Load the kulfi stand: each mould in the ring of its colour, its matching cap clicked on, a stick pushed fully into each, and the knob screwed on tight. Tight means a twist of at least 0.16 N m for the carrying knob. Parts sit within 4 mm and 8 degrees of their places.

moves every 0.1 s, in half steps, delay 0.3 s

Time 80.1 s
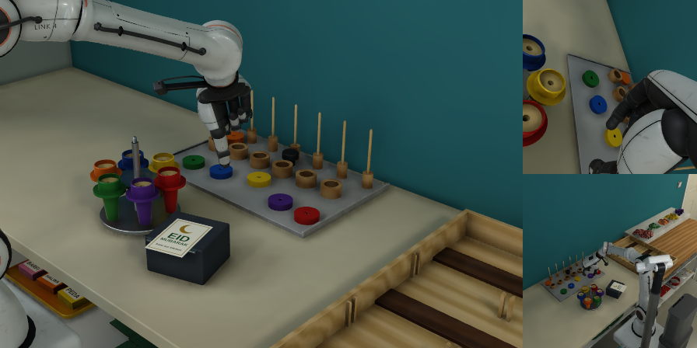C526 R483661602515599502488500599031t522530676i522604678m509561605r486557594l470555585e399568508

R581540504500530494500
R564538502501524494500
R539532502501514496500
R515524500501506496500
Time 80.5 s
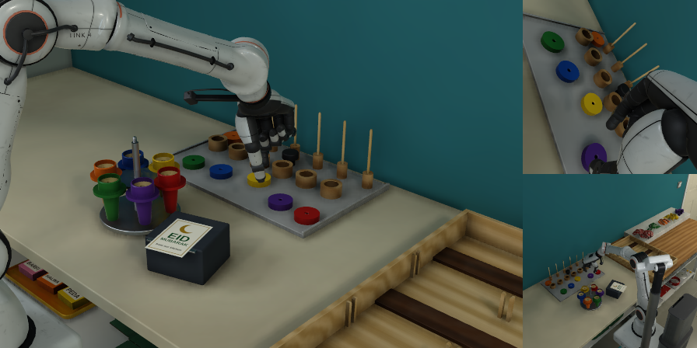C526 R503669603515599497514501599031t522530676i522604678m509561605r486557594l470555585e410572515

R504514499
hold
hold
hold
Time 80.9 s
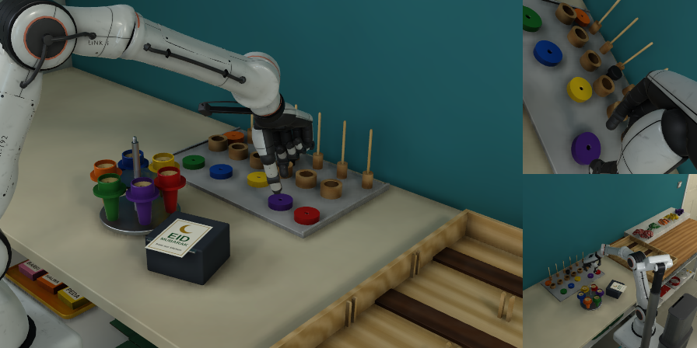C526 R511676603515599496523501597031t522530676i522604678m509561605r486557594l470555585e416575518

R498510500t500496500i500504500
R498522501t500494500i500505500
R500538502
R500544502
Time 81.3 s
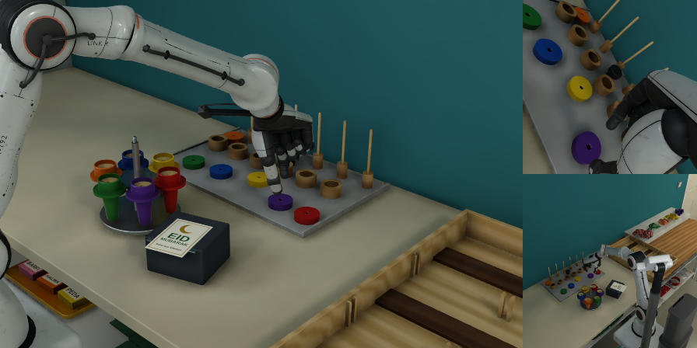C526 R511676603516599496523500597032t522530676i522604678m509561605r486557594l470555585e416575518

R500538500
R499526498
R499510496
hold
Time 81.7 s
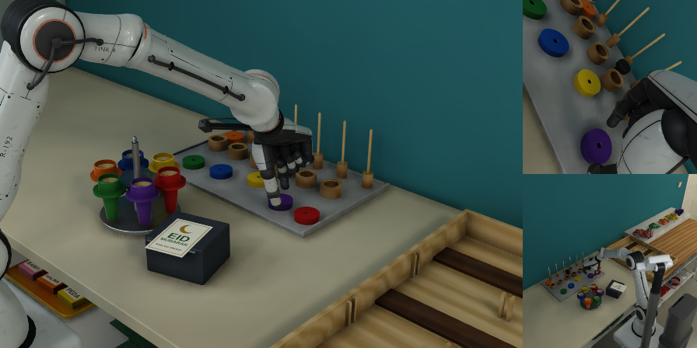C526 R511685604516599496523501597040t521524676i522608678m509561605r486557594l470555585e418576520

hold
R498500500t500503500i500498500
Rt500509500i500492500
Rt500502500i500497500
R499494498t501510499i501491499m500500498r500500498l501500498
